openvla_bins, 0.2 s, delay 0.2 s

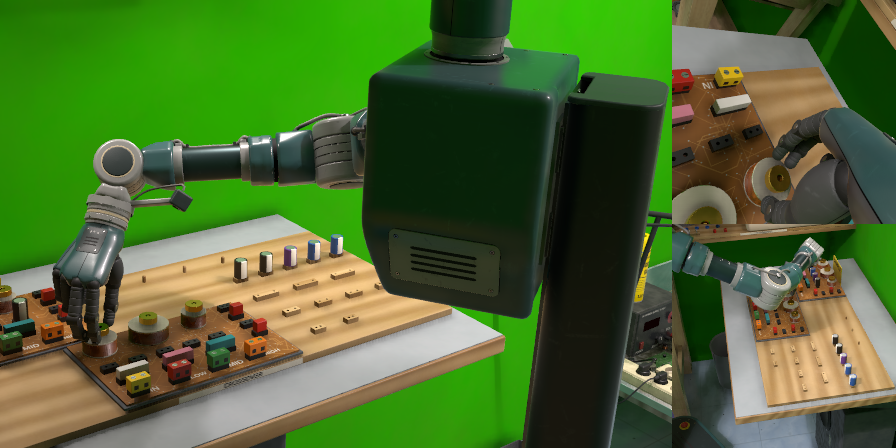R -328 141 1391, -5 93 36, -29 34 -90, 35, tips 15 21 125, 24 72 126, 7 72 125, -10 40 66, -22 40 59. Base. Camera 705, 4 -93 -36

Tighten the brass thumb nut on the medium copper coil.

128 128 128 130 95 115 95 128 128 128 128 128 128 128 128 128 128 128 128 128 128 128 128 128 128
